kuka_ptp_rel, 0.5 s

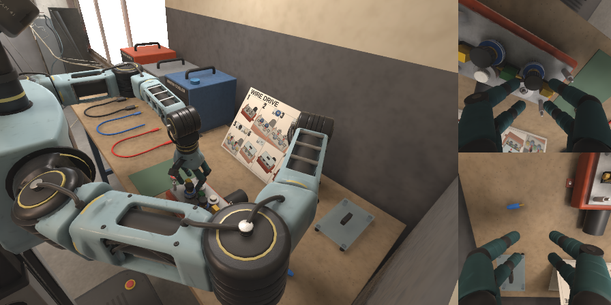R joints 106 64 -102 91 -83 92 114, 498 -364 1001, 0 1 -100, -3 100 1, 40, tips 19 -28 131, 19 28 131, -19 28 131, -19 -28 131. L joints 93 -1 -93 93 -94 91 -149, 382 -87 948, 12 7 -99, -46 89 1, 39, tips 19 27 131, 19 -28 131, -19 -21 130, -19 21 130. Torso joints 685. Base. Camera 92 -562 1456, 55 60 -58, 76 -65 6

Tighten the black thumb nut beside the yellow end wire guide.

L: PTP_REL {A1 -0.78, A2 -0.91, A3 0.78, A4 -1.59, A5 4.03, A6 3.66, A7 41.24}
L: GRIP(35.5)
L: SET_middle({middle_x 0.0, middle_y -1.4, middle_z -0.3})
L: SET_ring({ring_x 0.0, ring_y 1.0, ring_z 0.3})
